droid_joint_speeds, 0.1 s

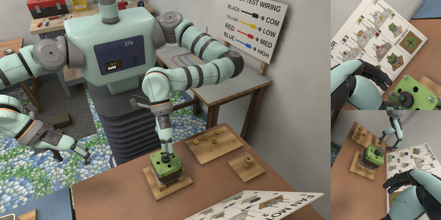R joints 42 86 -26 121 122 -70 3, 423 -253 212, 0 0 -100, 51 86 0, 65, tips 12 1 104, 20 78 105, 5 79 105. L joints 79 35 -64 113 80 -111 115, 475 -2 167, 0 0 -100, -99 16 0, 30, tips 12 -18 104, 20 -61 105, 5 -61 105. Torso joints 243. Base. Camera 833 -146 664, -69 30 -66, 43 90 -5

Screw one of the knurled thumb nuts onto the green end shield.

[0.01, 0.00, -0.01, 0.01, -0.01, 0.00, 0.02, 0.20, 0.000, 0.000, 0.000, 0.000, 0.000, 0.000, 0.000, 0.000, 0.000, 0.11, 0.47, 0.08, 0.52, 0.45, -0.27, 0.40, 0.62, 0.000, 0.000, 0.000, 0.000, 0.000, 0.000, 0.000, 0.000, 0.000, 0.000, 0.000, 0.000, 0.00]
